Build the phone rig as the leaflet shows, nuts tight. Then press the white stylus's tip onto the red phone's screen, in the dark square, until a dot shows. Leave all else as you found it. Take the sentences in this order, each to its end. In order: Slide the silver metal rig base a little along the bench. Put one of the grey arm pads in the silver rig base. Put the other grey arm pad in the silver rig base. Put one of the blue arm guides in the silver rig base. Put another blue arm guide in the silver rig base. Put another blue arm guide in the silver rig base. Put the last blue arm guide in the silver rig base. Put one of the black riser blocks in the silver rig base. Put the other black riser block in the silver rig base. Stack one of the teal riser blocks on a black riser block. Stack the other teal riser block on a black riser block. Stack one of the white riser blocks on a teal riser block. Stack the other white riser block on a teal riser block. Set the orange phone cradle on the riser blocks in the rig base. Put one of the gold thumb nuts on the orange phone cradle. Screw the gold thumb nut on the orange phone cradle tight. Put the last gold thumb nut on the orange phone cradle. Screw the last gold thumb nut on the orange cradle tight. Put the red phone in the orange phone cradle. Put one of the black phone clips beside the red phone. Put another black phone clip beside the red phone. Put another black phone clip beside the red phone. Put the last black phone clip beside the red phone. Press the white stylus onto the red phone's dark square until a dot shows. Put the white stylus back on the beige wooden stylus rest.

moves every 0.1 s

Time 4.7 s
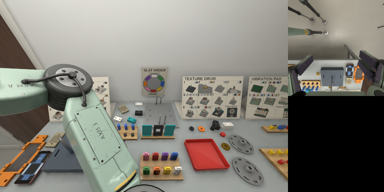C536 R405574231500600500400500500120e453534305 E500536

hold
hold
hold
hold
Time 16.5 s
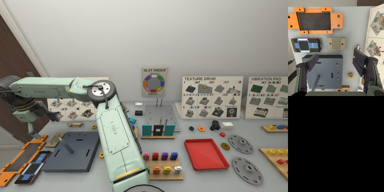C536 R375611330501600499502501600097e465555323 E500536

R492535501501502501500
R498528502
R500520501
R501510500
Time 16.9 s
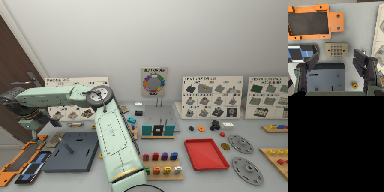C536 R373623330500600500504500600097e463561324 E500536

hold
hold
R500500501
hold
hold
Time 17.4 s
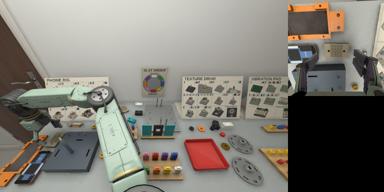C536 R373624330500600500504500600097e463561325 E500536

hold
R500508501500501500500
R499516501
R499522501
R500522501
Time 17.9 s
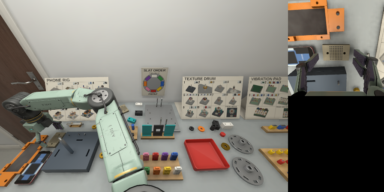C536 R373629330500600500505500600097e463564325 E500536

R501520501
R500515501
R500509500
hold
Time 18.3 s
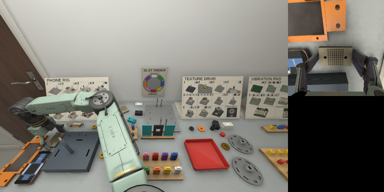C536 R373636331500600500505500600097e463567326 E500536

hold
hold
R500500500500500500483
hold
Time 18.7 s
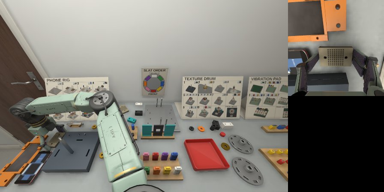C536 R373636331500600500505500600094e463567326 E500536

hold
hold
hold
hold
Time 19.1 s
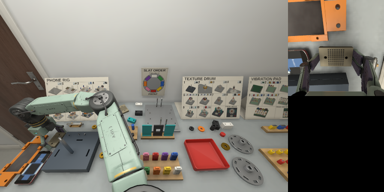C536 R373636331500600500505500600087e463567326 E500536

hold
hold
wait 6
R500493500
R501482500
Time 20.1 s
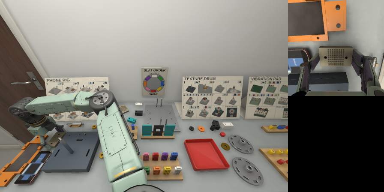C536 R373634330500600500505500600087e463566325 E500536

R506468503
R515458506
R529458509
R546467514
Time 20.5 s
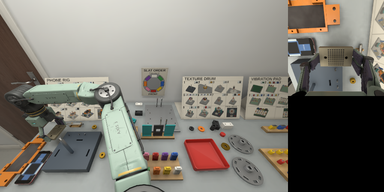C536 R382619333500600501505499600087e470558327 E500536

R558482518
R562494521
R564501521499499499500
R564502520
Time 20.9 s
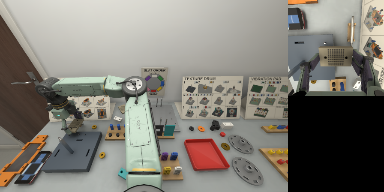C536 R407616341500600501504499600087e494554331 E500536

R565503521
R565502521
R564503520499499499500
R565503520
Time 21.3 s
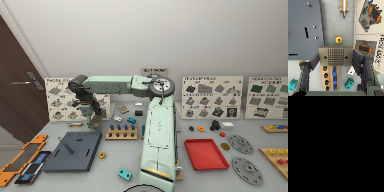C536 R433617350500600500503500600087e519554330 E500536

R564502520
R565502521
R564502521500499500500
R564502521
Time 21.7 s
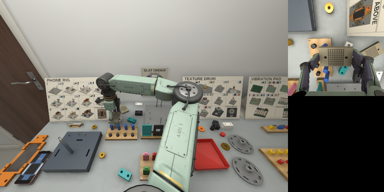C536 R459618358499600500502500600087e540555323 E500536

R562501521
R564501521
R564502520500499499500
R565502520
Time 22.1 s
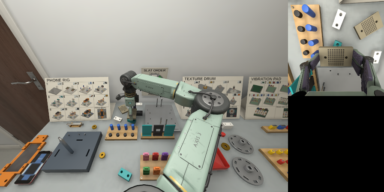C536 R485618366499600500501500600087e557558313 E500536

R561502520
R560502520
R552505517
R542508513
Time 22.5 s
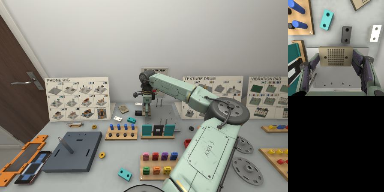C536 R509620374499600500501500600087e566560305 E500536

R526512508
R512515504
R502513501
R499507500500499500500
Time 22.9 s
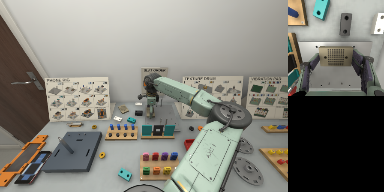C536 R513625375500600500501500600087e569563303 E500536

hold
hold
R500499500
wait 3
R500507499
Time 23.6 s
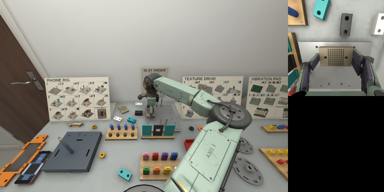C536 R513625375500600500500500600087e569564303 E500536

R499513498500501500500
R499515499
R500512499
R500510500
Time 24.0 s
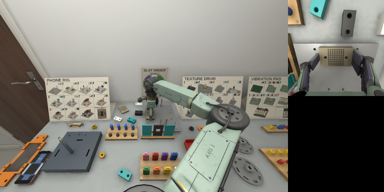C536 R513630374500600500501500600087e569566304 E500536

R500508500
R500506500
hold
hold
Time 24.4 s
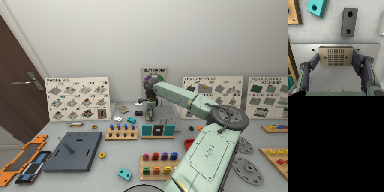C536 R513632375500600500501500600087e569567304 E500536

R500501500500500500514
R500501500500500500509
hold
hold
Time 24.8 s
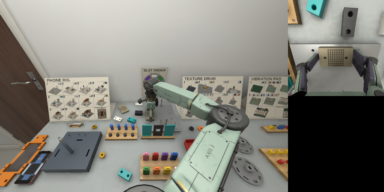C536 R513633375500600500501500600096e569567304 E500536

hold
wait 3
R499491500
R495481501500503500469
R481477507500511501500
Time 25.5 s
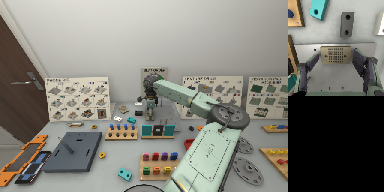C536 R513629375500600500502500600096e569565304 E500536

R465481514500519502500
R451485520500526503500
R443486523501531503500
R438486524502534503500
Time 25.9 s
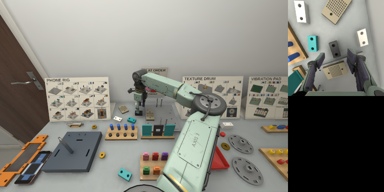C536 R491621383496600501541500591065e557562314 E500536

R437488524502535503500
R440490523503533503500
R445493521503530503500
R456498517503524502500
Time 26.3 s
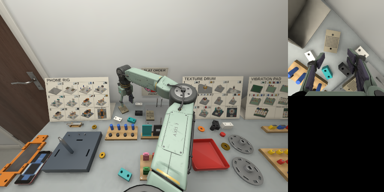C536 R468618392495600506577500564065e538559325 E500536

R468504513502518502500
R483510507502510501500
R495514502
R500510500
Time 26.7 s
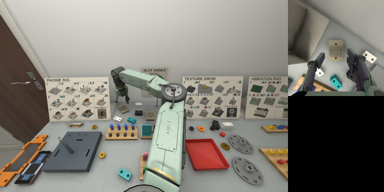C536 R461622395495600508584500554065e531560328 E500536

hold
hold
hold
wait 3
R500509500
